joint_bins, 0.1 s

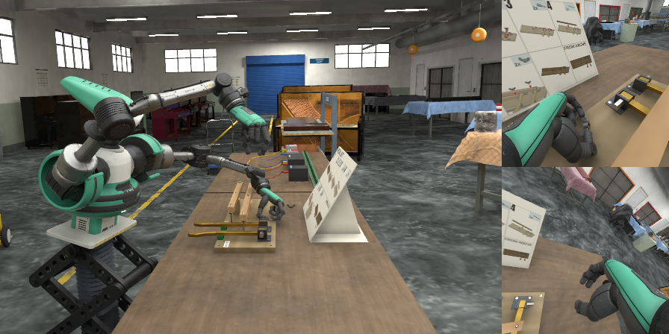R joints 145 13 -112 63 101 -82 58, 627 -63 1180, -1 0 -100, 97 -24 -1, 31, tips 15 24 125, 24 69 125, 7 70 125, -10 40 66, -22 39 60. L joints 86 70 -83 97 105 -36 20, 585 225 870, -6 -56 -83, -99 13 -2, 17, tips 18 -25 106, 17 -68 108, 6 -45 63, -10 -42 56, -22 -42 51. Torso joints 185. Base. Camera 1030 -1336 1376, -31 93 -18, 95 31 -2

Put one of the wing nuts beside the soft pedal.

128 128 128 128 128 128 128 82 128 128 128 128 128 128 128 128 128 128 128 128 128 128 128 128 128 128 128 128 128 128 49 128 129 128 128 128 128 128 128 128 128 128 128 128 128 128 128 128 128 128
